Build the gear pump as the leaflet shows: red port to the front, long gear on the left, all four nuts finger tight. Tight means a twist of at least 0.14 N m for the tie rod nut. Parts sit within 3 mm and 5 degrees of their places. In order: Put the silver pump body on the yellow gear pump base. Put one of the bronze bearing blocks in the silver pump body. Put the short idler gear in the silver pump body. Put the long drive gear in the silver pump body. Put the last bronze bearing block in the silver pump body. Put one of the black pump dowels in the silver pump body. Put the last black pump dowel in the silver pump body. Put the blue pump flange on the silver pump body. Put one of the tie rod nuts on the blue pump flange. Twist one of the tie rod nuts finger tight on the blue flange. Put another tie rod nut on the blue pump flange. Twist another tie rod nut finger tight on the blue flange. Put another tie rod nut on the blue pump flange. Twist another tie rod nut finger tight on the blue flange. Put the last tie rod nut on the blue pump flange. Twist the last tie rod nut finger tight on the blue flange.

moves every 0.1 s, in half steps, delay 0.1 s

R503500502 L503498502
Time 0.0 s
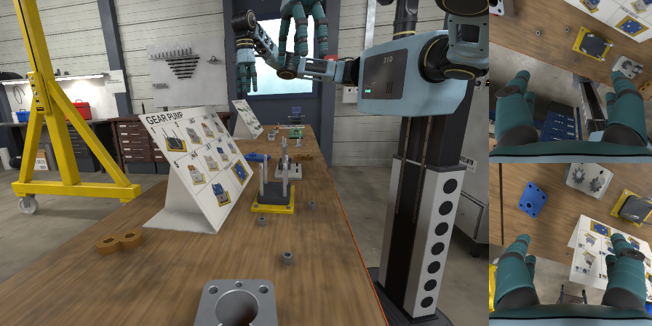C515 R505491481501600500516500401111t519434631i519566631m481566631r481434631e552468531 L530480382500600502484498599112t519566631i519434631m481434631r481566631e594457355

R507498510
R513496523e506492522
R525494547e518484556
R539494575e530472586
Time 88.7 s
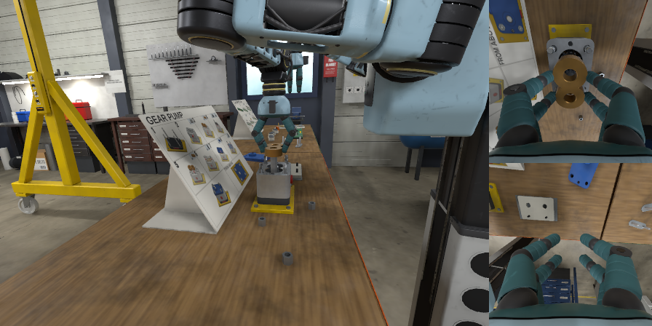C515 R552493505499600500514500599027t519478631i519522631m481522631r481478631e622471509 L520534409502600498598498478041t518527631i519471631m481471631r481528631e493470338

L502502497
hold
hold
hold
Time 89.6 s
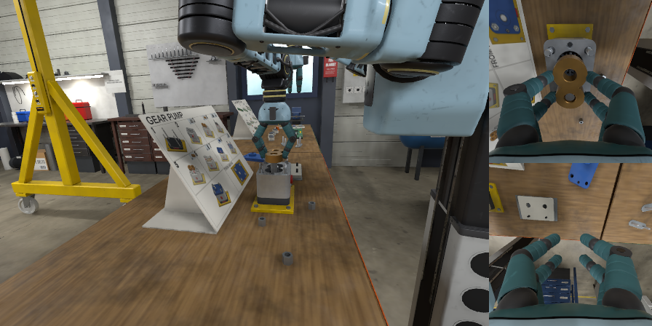C515 R552493505499600500514500599027t519478631i519522631m481522631r481478631e622471509 L520538409502600498598498478041t518527631i519471631m481471631r481528631e493472338

L502524497
L504518495
L502514494
L501510496
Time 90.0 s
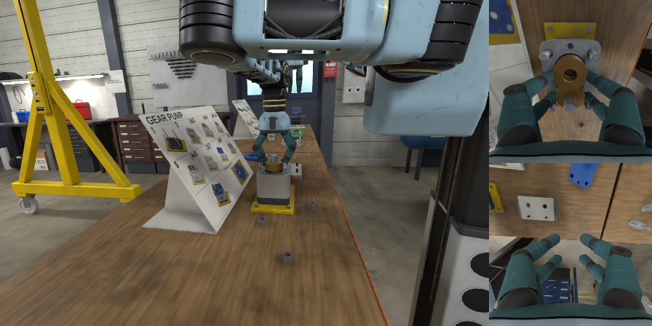C515 R552493505499600500514500599027t519478631i519522631m481522631r481478631e622471509 L520543409502600498598498478041t518527631i519471631m481471631r481528631e493474339

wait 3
L501498496t500485496i500526491m500526491r500475491
Lt500495499i500509498m500509498r500491498
Lt500501500i500499500m500499500r500501500
Lt500503500i500497500m500497500r500503500
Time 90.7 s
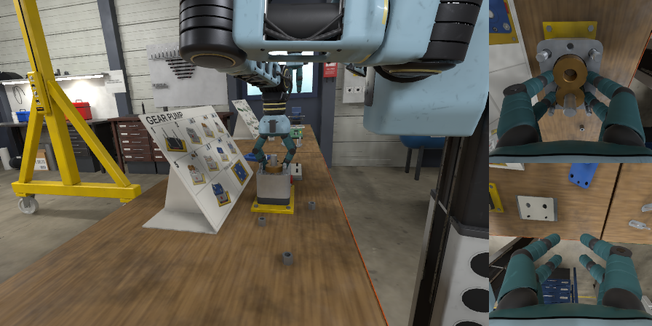C515 R552493505499600500514500599027t519478631i519522631m481522631r481478631e622471509 L520545409502600499598498478041t518528631i519471631m481471631r481528631e493475339

Lt500505500i500495500m500495500r500505500
Lt500508500i500493500m500493500r500508500
L501500498i500495500m500494500
Lt500504500m500497500r500504500
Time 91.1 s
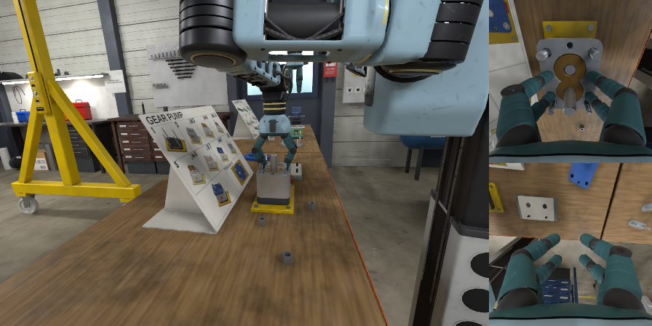C515 R552493505499600500514500599027t519478631i519522631m481522631r481478631e622471509 L520545408502600499598498478051t518533631i519466631m481466631r481533631e492475338

hold
hold
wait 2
L502498497
L501492498
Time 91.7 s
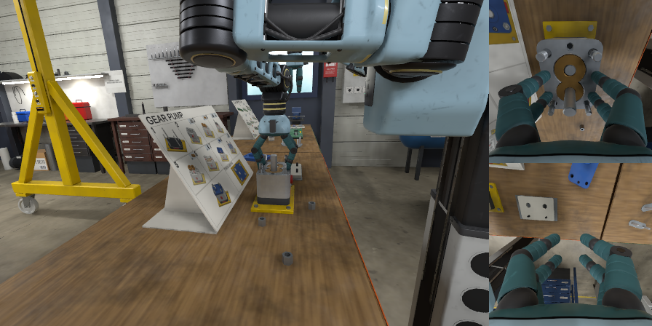C515 R552493505499600500514500599027t519478631i519522631m481522631r481478631e622471509 L520545409502600499598498478057t518537631i519464631m481463631r481537631e493475339

L501480498
L500462497
L499444494
L499430494
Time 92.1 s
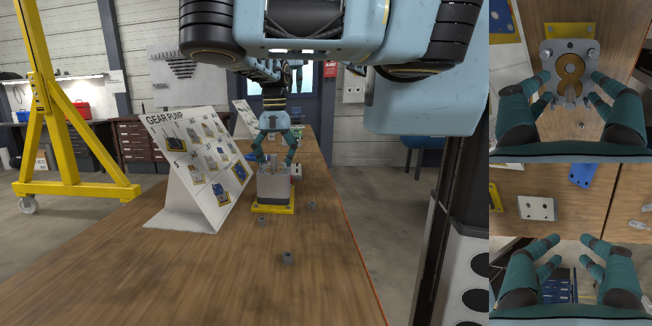C515 R552493505499600500514500599027t519478631i519522631m481522631r481478631e622471509 L520541409501600499598498478057t518537631i519464631m481463631r481537631e493474338

L501426496
L502436497
L502454497
L501476498
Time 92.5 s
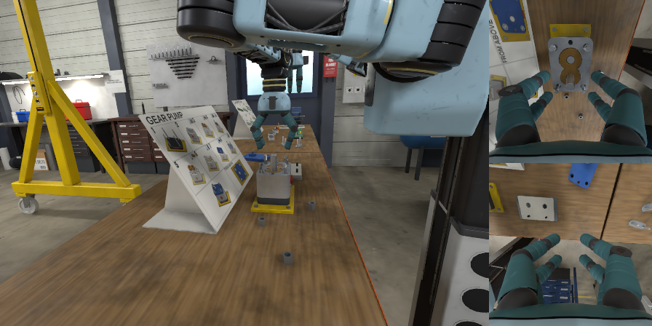C515 R552493505499600500514500599027t519478631i519522631m481522631r481478631e622471509 L520530408501600499598498478057t518537631i519464631m481463631r481537631e493469337

L501490498
hold
hold
hold
R499512484500506500500t500503499i500497499m500496499r500504499 L501486496e503488500
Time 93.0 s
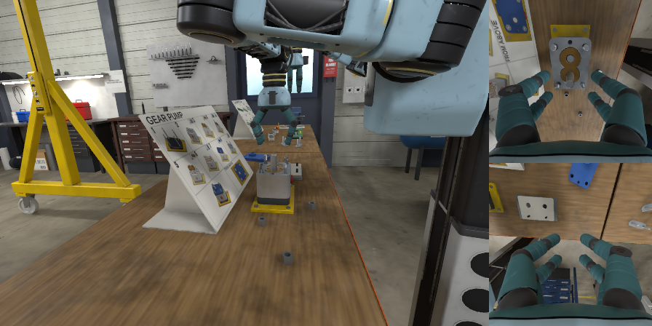C515 R552493505499600500514500599027t519478631i519522631m481522631r481478631e622471509 L520528408502600499598498478057t518537631i519464631m481463631r481537631e493468337

R499528469498512499500t500509497i500487496m500486496r500514496 L499472492
R495554444495524496500t500504499i500495499m500494499r500506499 L486456472500498500500
R491574423494534495500t500510497i500485495m500485495r500515495 L472448448
R490590404492542494500t500497502i500505502m500505502r500495502 L455446420500496500500
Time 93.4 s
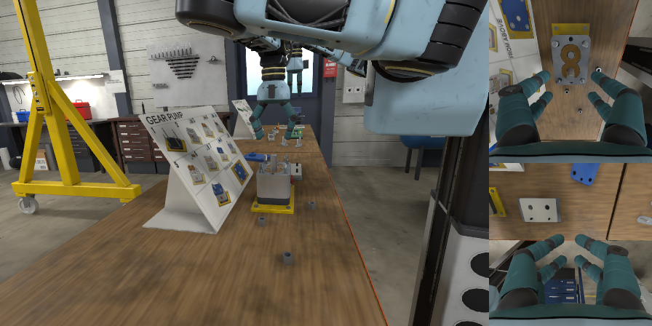C515 R552499500500600499523501597014t519484629i519514629m481514629r481486629e622472509 L519523406501600499598498478057t518537631i519464631m481463631r481537631e494466335

R492596396490546493500 L445450400
R494598392492548491500 L439452388500496500500
R493600397492548491500 L438452387
R495600398492548491500 L438452387498496499500e541506388
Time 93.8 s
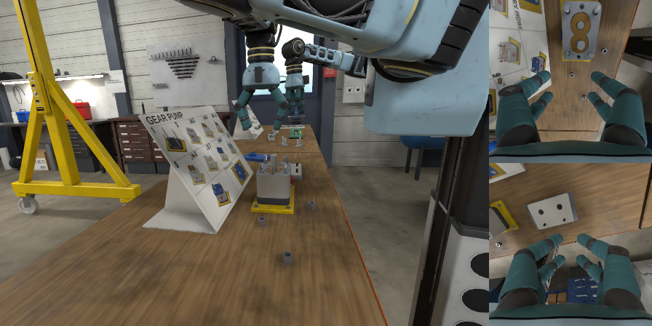C515 R550515483504600494547503588020t519481631i519518630m481517631r481483631e620474509 L509514391502600500598498480057t518537631i519464631m481463631r481537631e496465318

R494600400492546491500 L436454389e546506397
R494598400493540492500 L434454389497496500500
R494596402493536492500e432506501 L431454389497496500500
R494592410493534492500e428506498 L432454388497496500500
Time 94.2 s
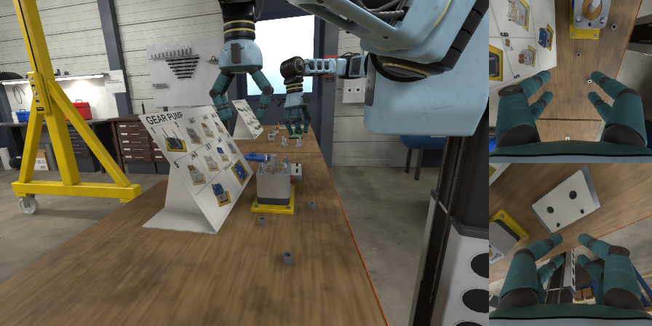C515 R549532467508599489568502573022t519481631i519519631m481518631r481482631e612475510 L498507372502600500598498482057t518537631i519464631m481463631r481537631e504466299

R495586421496534492500 L436454386497496500500
R496572442496532492500 L438454387
R501556463496526495500 L438454387
R501544483497518498500 L438456393497496500500
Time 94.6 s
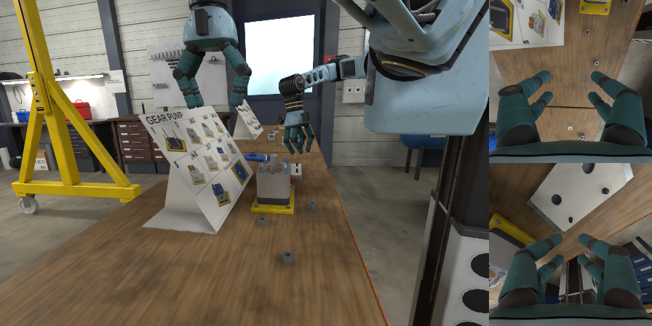C515 R547546454511598485581499559022t519481631i519519631m481519631r481482631e601476510 L487499354502600500599498484057t518537631i519464631m481463631r481537631e512469287

R502536494 L442462401
L453474419e521502483
R502512501 L466488439497498500500e518498486
L481502463e513500490
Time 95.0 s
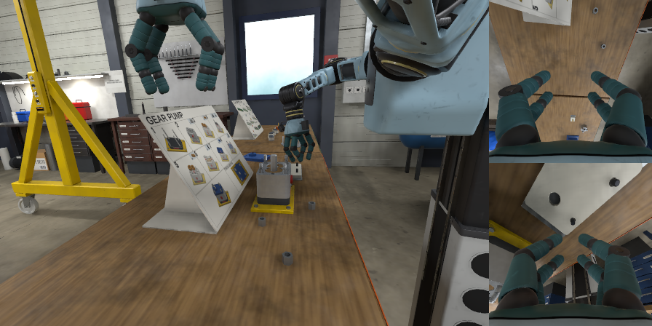C515 R547552453511598484584499554022t519481631i519519631m481519631r481482631e598479510 L478493338503600500599498485057t518537631i519464631m481463631r481537631e517471282

L493512482e506502495
L499512494e506500495
Le501502498
hold
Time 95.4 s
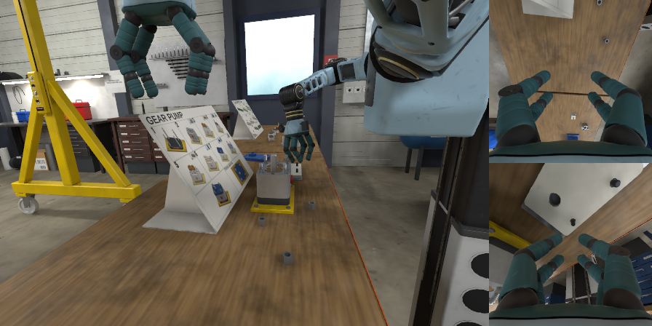C515 R547552453511598484584500554022t519481631i519519631m481519631r481482631e598479510 L476495334502600499599497486057t518537631i519464631m481463631r481537631e519471280

hold
hold
hold
R503512502
R506528505
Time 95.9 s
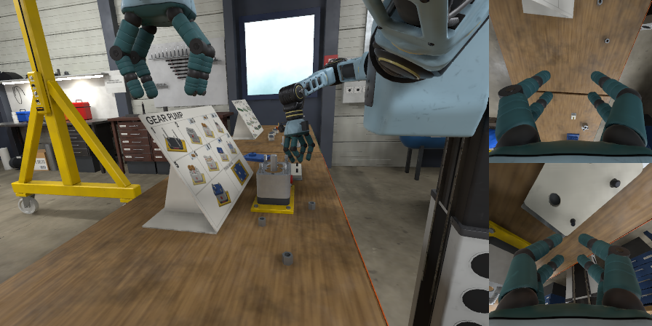C515 R547552453511598484584500554022t519481631i519519631m481519631r481482631e599479510 L476495334502600499599498486057t518537631i519464631m481463631r481537631e519471280

R508542506e497510500
R506548505e493510500
R504544505
R502534504
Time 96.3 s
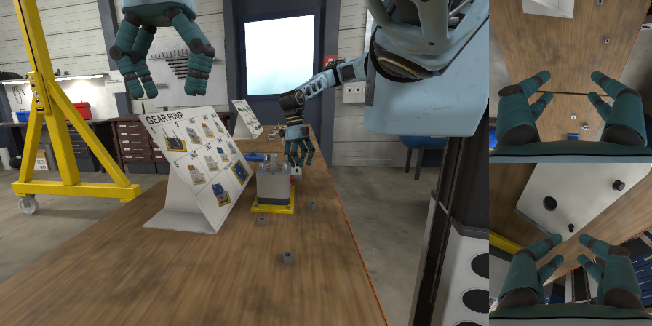C515 R548558454511598484584499554022t519481631i519519631m481519631r481482631e598481510 L476495334502600499599498486057t518537631i519464631m481463631r481537631e519471280

hold
R502508501
hold
hold
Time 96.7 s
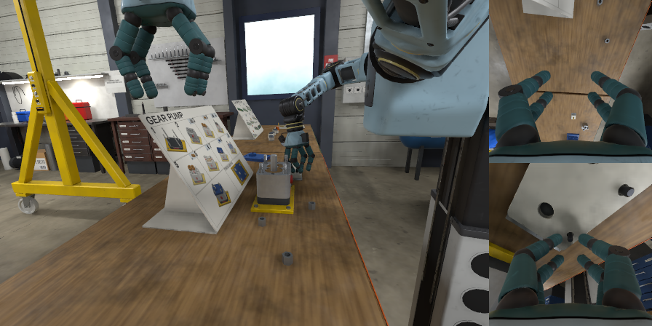C515 R548562454511598484584500554022t519481631i519519631m481519631r481482631e597482509 L476495334502600499599498486057t518537631i519464631m481463631r481537631e519472280

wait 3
R503498500t500505500i500496500m500495500r500505500
R500496500
Rt500506500i500496500m500495500r500505500
Rt500505500i500496500m500495500r500505500
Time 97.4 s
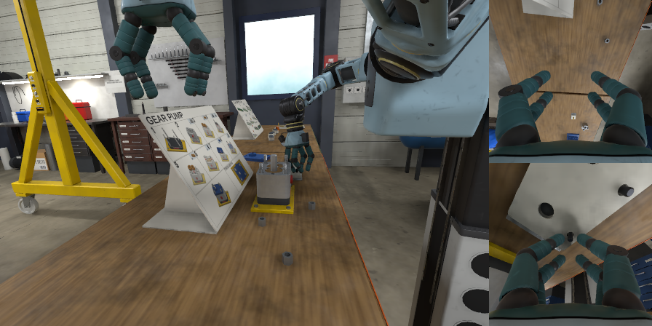C515 R548562454511598484584500554015t519485631i519516631m481515631r481485631e597482509 L476495334502600499599498486057t518537631i519464631m481463631r481537631e519472280

Rt500505500i500496500m500495500r500505500
Rt500505500i500496500m500495500r500505500
Rt500506500i500496500m500495500r500505500
Rt500504500i500496500m500495500r500505500
